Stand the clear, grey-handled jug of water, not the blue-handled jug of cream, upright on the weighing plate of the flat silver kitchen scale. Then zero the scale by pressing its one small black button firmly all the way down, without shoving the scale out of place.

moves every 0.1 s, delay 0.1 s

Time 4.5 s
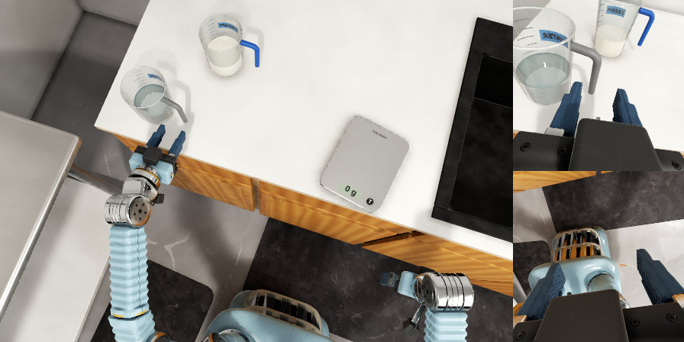C576 R591756242500600501595500468094e589732169 L450730332529537588595500469042e439734206

L501500504
L502503510
L503506518
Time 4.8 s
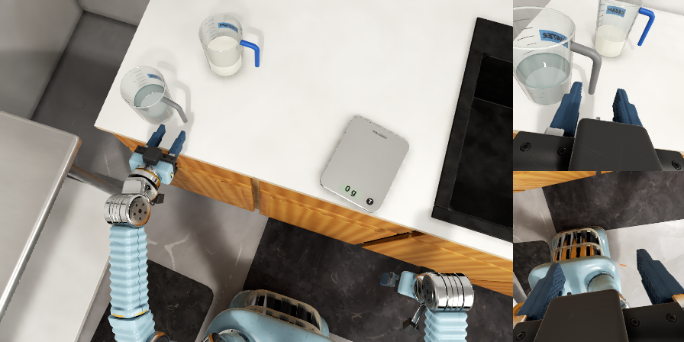C576 R591756242500600501595500468094e589732169 L450730333529537588595500469042e438734206

L505509522
L507509525
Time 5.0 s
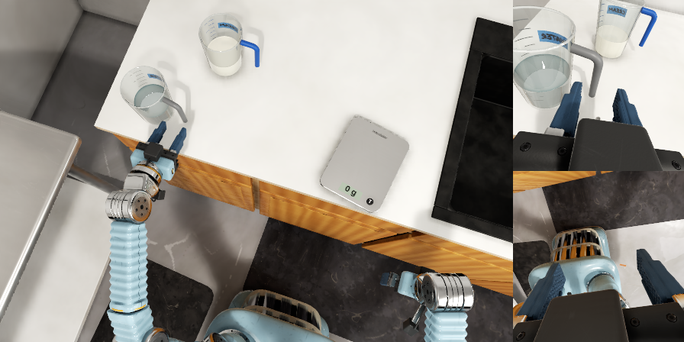C576 R591756242500600501595500468094e589732169 L450731336529537588595500469042e436736209

L508510525
L507509523
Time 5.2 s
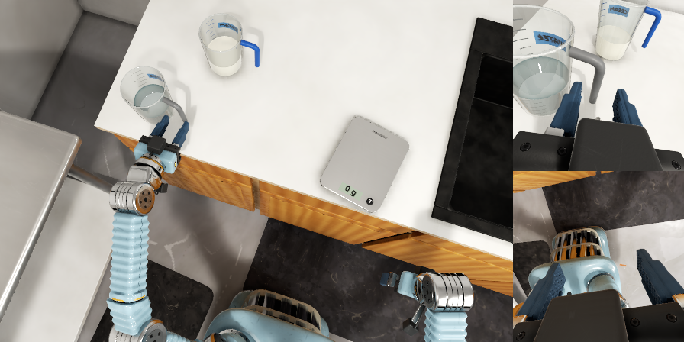C576 R591756242500600501595500468094e589732169 L451733339529537588595500469042e435738214

L506507520
L504504514
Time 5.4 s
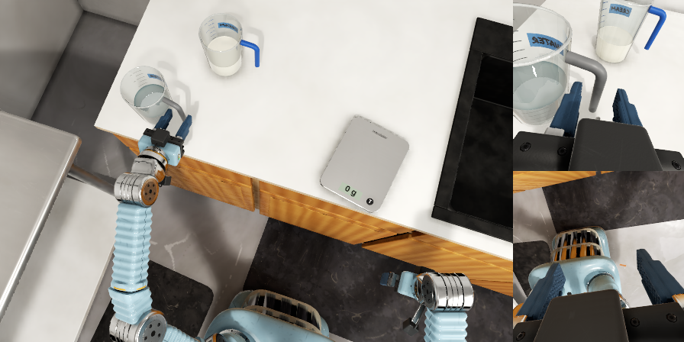C576 R591756242500600501595500468094e589732169 L453735346529538588595500468042e434741219

L504502509
hold
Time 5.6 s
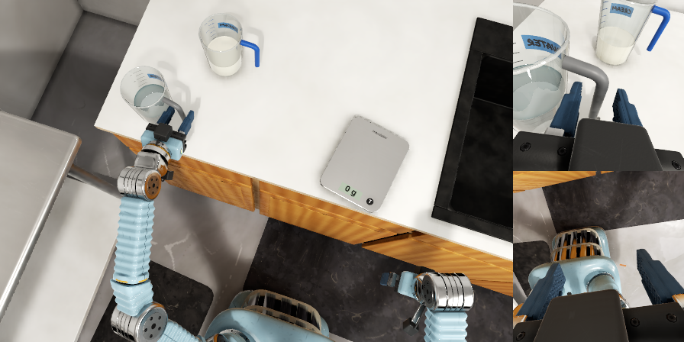C576 R591756242500600501595500468094e589732169 L453736348529538588595500469042e434743223

hold
hold
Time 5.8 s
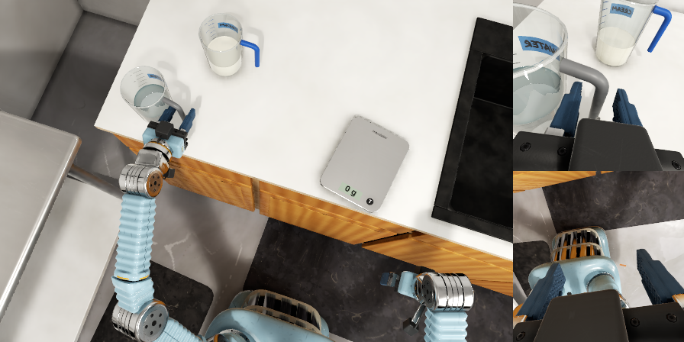C576 R591756242500600501595500468094e589732169 L454737350529537588595500469042e434743224

L501498499500500500460
L501498499500500500460
L501499499500500500460
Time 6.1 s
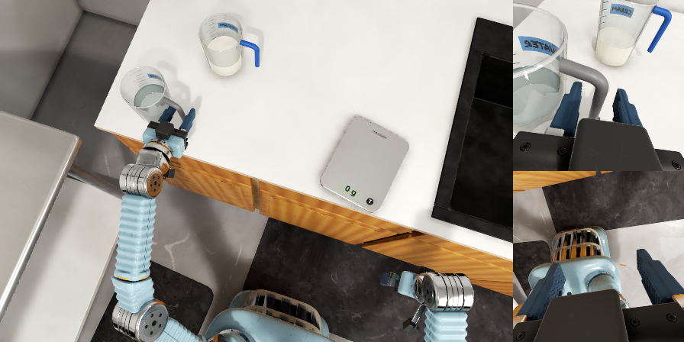C576 R591756242500600501595500468094e589732169 L454737350529537588595500469042e434743224

L500499499500500500472
hold
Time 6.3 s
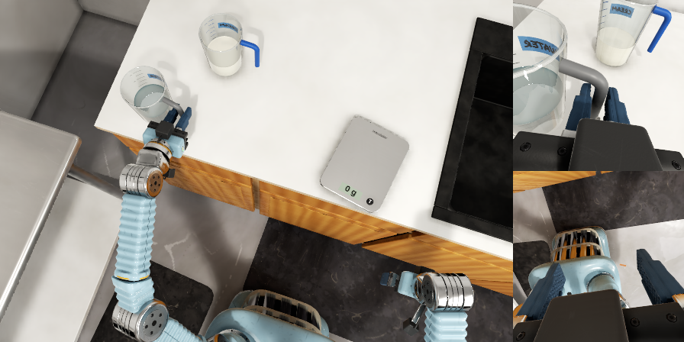C576 R591756242500600501595500468094e589732169 L454737350529537588595500469021e434743224

hold
L501497500
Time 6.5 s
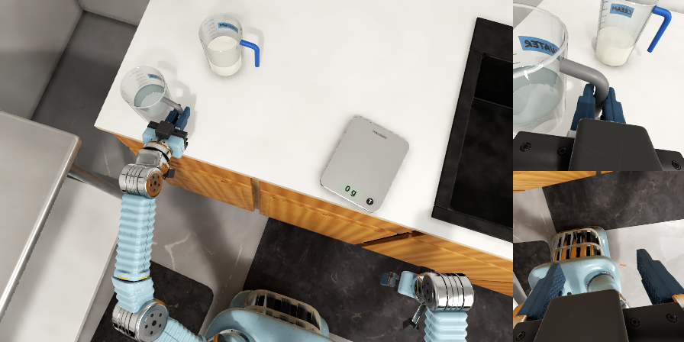C576 R591756242500600501595500468094e589732169 L454737350529537588595500469013e434743224

L501494500
L501489500
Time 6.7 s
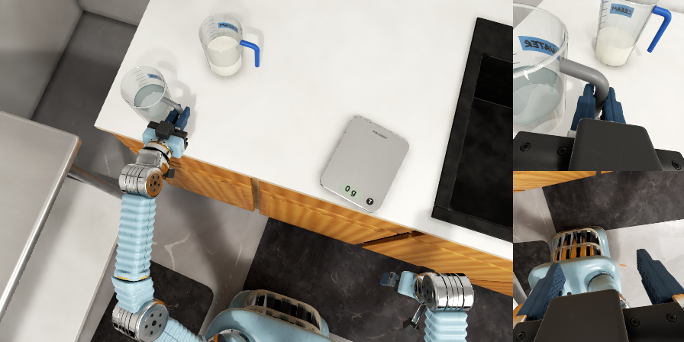C576 R591756242500600501595500468094e589732169 L454737350529537588595500469013e434743224

L501482499
L502476499
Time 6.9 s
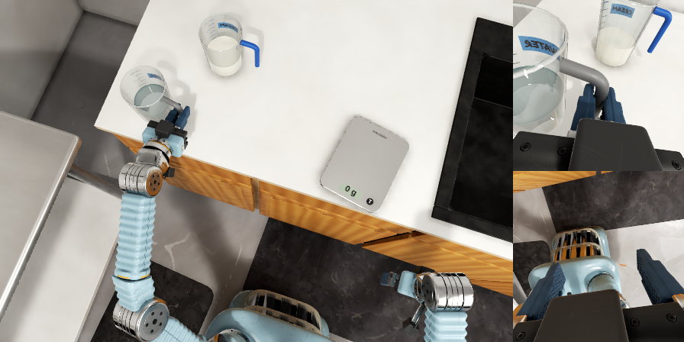C576 R591756242500600501595500468094e589732169 L454736350529538588595498469013e434744225

L502474498
L501477499
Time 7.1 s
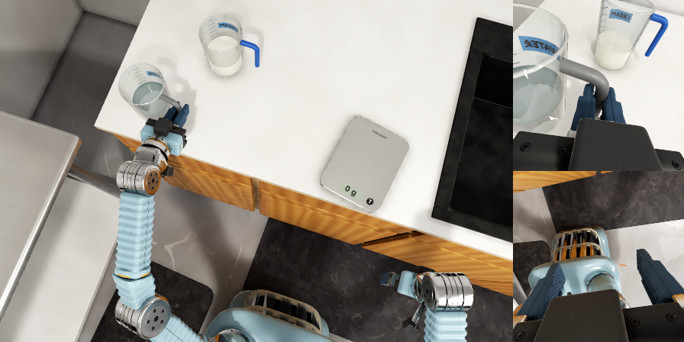C576 R591756242500600501595500468094e589732169 L454732350529538588595498469013e435744227

L500482499
L500488500
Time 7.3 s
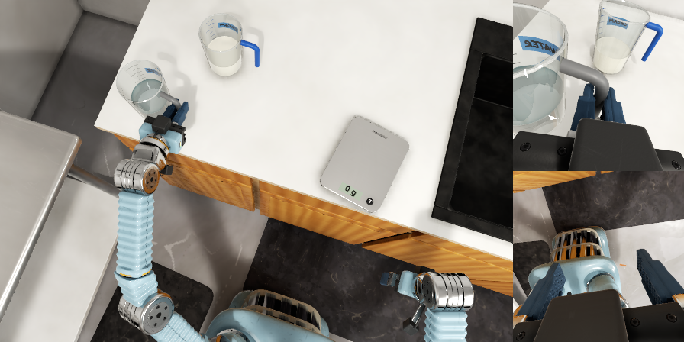C576 R591756242500600501595500468094e589732169 L454728350529538588595498469013e437745229

hold
hold
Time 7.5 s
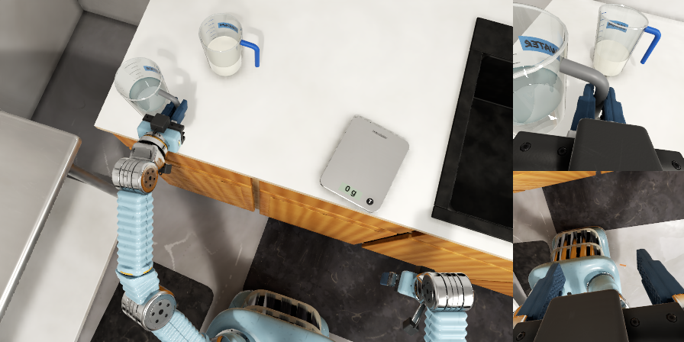C576 R591756242500600501595500468094e589732169 L454727350529538588595498469013e438746231

hold
L506495498502500502500
